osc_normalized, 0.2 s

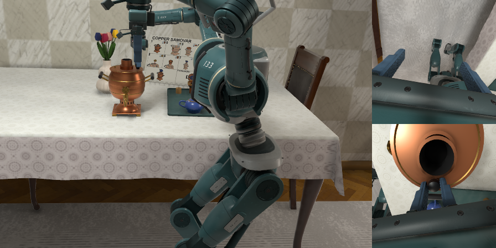R 364 -523 1023, 0 1 -100, 25 -97 -1, 24. L 352 224 1230, 0 0 -100, 0 -100 0, 110. Base. Camera 334 1353 1466, -11 -92 -37, -99 9 5

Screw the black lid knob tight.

[0.000, 0.000, 0.000, 0.001, -0.001, -0.275, 0.60, 0.000, 0.000, 0.000, 0.000, 0.000, 0.000, -1.00, 0.000, 0.000, 0.000]
